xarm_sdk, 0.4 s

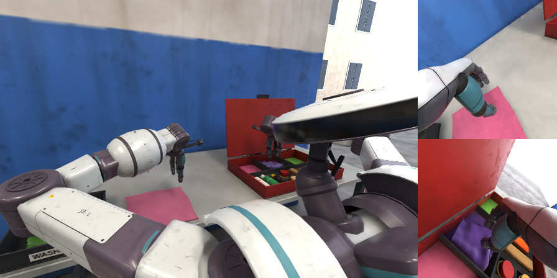R 855 -520 926, 7 -3 -100, 26 -96 5, 33, tips 21 31 153, 30 84 155, 6 84 155. L 785 115 932, 0 -4 -100, -100 6 0, 65, tips 21 -15 154, 30 -101 155, 6 -100 155. Base. Camera -59 343 1361, 87 -40 -28, -41 -91 2
right.set_servo_cartesian([855.0, -520.4, 925.7, 177.1, -3.2, 15.3])
right.set_gripper_position(233)
right.move_thumb(21.2, 31.4, 153.0)
right.move_index(29.8, 84.4, 154.5)
right.move_middle(6.1, 84.5, 154.7)
left.set_servo_cartesian([785.3, 114.7, 932.4, -179.9, -2.1, -93.4])
left.set_gripper_position(467)
left.move_thumb(21.1, -14.8, 153.5)
left.move_index(29.9, -100.6, 154.8)
left.move_middle(5.8, -100.5, 154.7)
base.move(0.0, 0.0, 0.0)

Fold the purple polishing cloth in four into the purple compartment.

right.set_servo_cartesian([857.1, -530.0, 929.0, 176.8, -2.9, 32.5])
right.set_gripper_position(234)
right.move_thumb(21.1, 31.5, 153.0)
right.move_index(29.8, 84.3, 154.5)
right.move_middle(6.1, 84.6, 154.8)
left.set_servo_cartesian([785.1, 114.6, 932.2, -180.1, -2.0, -93.4])
left.set_gripper_position(466)
left.move_thumb(21.2, -14.2, 153.4)
left.move_index(30.0, -101.1, 154.9)
left.move_middle(5.8, -100.6, 154.7)
base.move(-0.2, 0.1, 0.0)
